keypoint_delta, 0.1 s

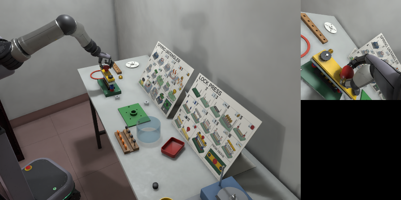R -282 738 1438, 1 100 -3, 91 1 41, 36, tips 12 13 104, 19 61 105, 5 62 105, -8 36 47. Base. Camera 887, -1 57 82, 100 2 0

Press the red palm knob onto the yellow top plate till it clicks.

R500508500514500506487500494t501521496i499491498m500489497r500500500 B500500500
